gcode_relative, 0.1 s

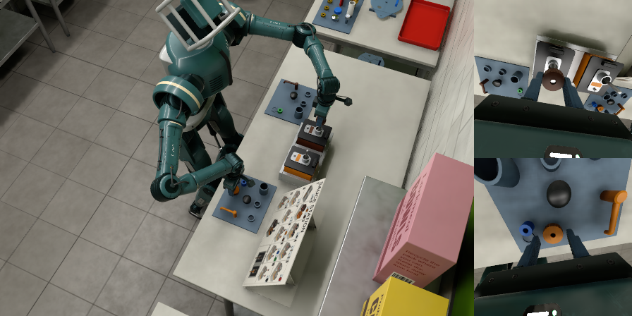R 289 -272 42, 0 0 -100, 1 -100 0, 52. L 527 70 222, 0 0 -100, 0 -100 0, 39. Base. Camera 664 -1018 1679, -22 46 -86, 91 41 -2

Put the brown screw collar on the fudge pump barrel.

T1 G91 G1 X0.6 Y-1.0 Z-1.2
T2 G91 G1 X-0.2 Y-0.1 Z-2.2 A0.0 B0.0 C0.0 S29.1
